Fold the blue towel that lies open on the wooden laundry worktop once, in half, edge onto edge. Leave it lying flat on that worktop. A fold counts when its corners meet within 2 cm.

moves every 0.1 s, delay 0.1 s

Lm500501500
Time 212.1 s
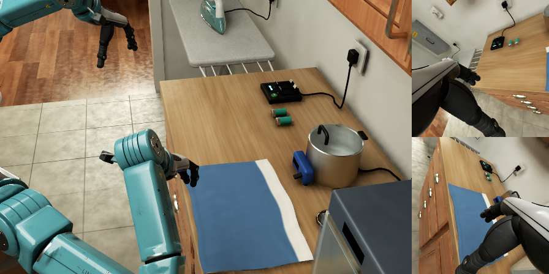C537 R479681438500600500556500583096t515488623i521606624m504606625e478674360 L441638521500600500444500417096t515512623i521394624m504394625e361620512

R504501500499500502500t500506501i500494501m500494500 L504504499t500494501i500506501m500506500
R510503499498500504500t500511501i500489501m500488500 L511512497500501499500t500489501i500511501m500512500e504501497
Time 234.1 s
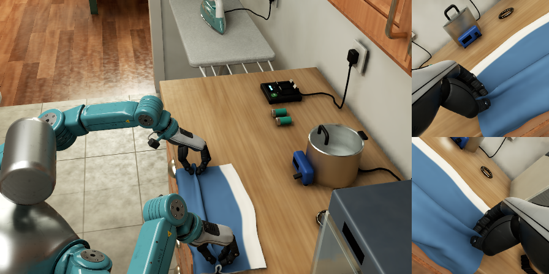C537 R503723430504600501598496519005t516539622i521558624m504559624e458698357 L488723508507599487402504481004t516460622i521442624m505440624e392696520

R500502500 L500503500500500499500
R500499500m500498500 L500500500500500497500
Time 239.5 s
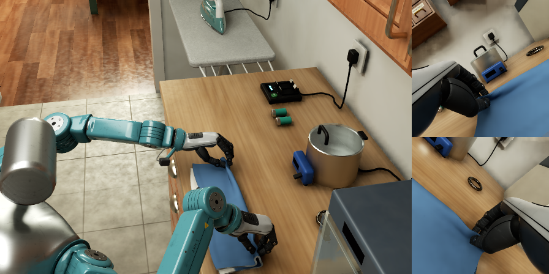C537 R526719434511599503598488518002t516539624i521557625m505556625e469696364 L510719512561579491421559483002t516459622i521442626m504442624e391704528

hold
hold
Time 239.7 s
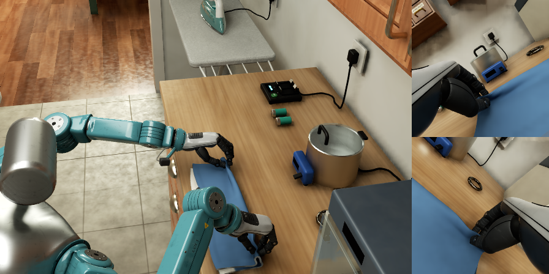C537 R526719434511599503598488518002t516539624i521557625m505556625e469696364 L510719512561579491421559483002t516459622i521442626m504442624e391705528

L500500501
hold
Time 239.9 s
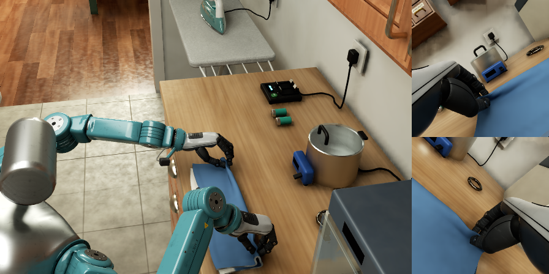C537 R526719434511599503598488518002t516539624i521557625m505556625e469696364 L510719512561579491421559483002t516459622i521442626m504442624e391705528

hold
hold
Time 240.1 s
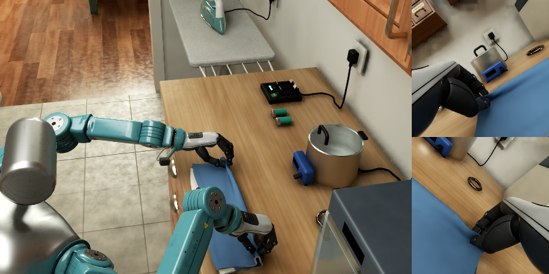C537 R526719434511599503598488518002t516539624i521557625m505556625e469696364 L510719512561579491421559483002t516459622i521442626m504442624e391705528

hold
hold
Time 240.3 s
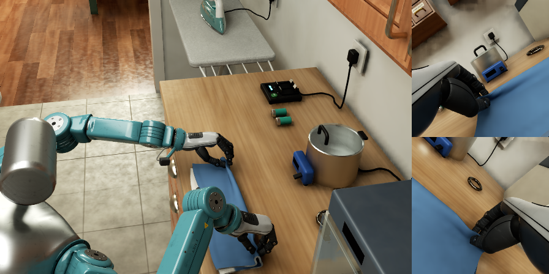C537 R526719434511599503598488518002t516539624i521557625m505556625e469696364 L510719512561579491421559483002t516459622i521442626m504442624e391705528

hold
hold
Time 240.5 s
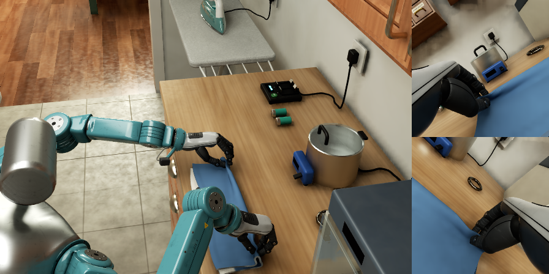C537 R526719434511599503598488518002t516539624i521557625m505556625e469696364 L510719512561579491421559483002t516459622i521442626m504442624e391705528

hold
hold
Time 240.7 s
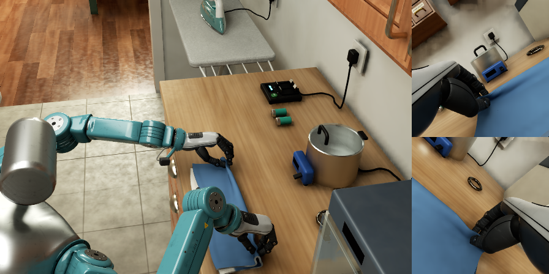C537 R526719434511599503598488518002t516539624i521557625m505556625e469696364 L510719512561579491421559483002t516459622i521442626m504442624e391705528

hold
hold
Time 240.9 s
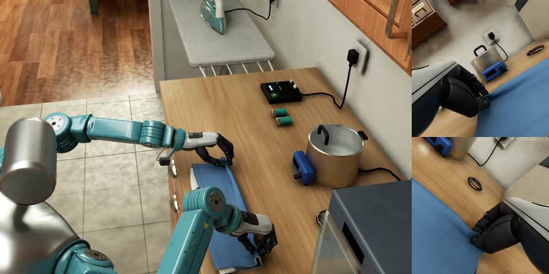C537 R526719434511599503598488518002t516539624i521557625m505556625e469696364 L510719512561579491421559483002t516459622i521442626m504442624e391705528

hold
hold
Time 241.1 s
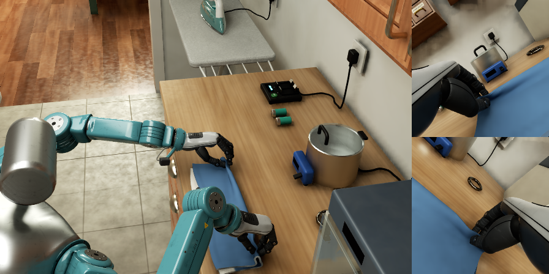C537 R526719434511599503598488518002t516539624i521557625m505556625e469696364 L510719512561579491421559483002t516459622i521442626m504442624e391705528

hold
hold
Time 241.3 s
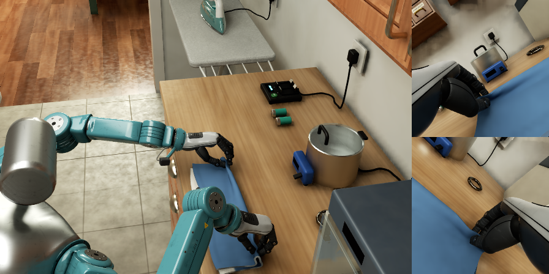C537 R526719434511599503598488518002t516539624i521557625m505556625e469696364 L510719512561579491421559483002t516459622i521442626m504442624e391705528

hold
hold
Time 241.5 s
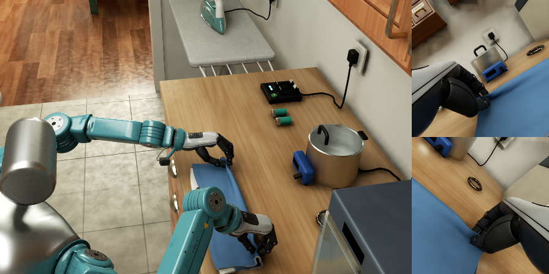C537 R526719434511599503598488518002t516539624i521557625m505556625e469696364 L510719512561579491421559483002t516459622i521442626m504442624e391705528

hold
hold
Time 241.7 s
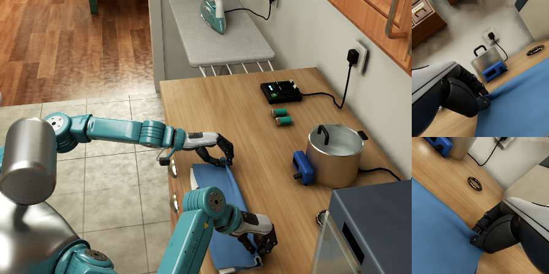C537 R526719434511599503598488518002t516539624i521557625m505556625e469696364 L510719512561579491421559483002t516459622i521442626m504442624e391705528

hold
hold
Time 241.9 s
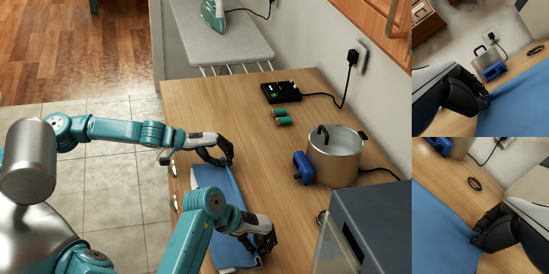C537 R526719434511599503598488518002t516539624i521557625m505556625e469696364 L510719512561579491421559483002t516459622i521442626m504442624e391705528

hold
hold
